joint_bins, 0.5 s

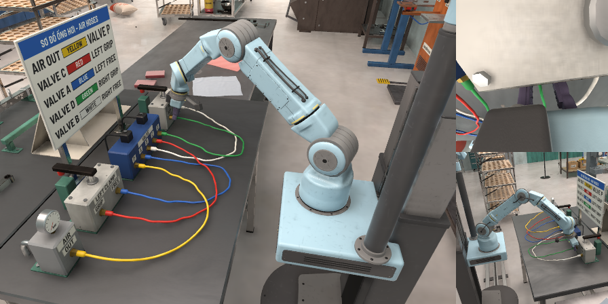R joints 23 48 -10 81 10 48 -57, 633 -290 56, 24 0 -97, 0 -100 0, 27. Torso joints 504. Base. Camera 199 798 692, 16 -80 -58, -98 -20 0

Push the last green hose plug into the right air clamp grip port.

120 86 118 159 107 150 130 243 128 128 128 128
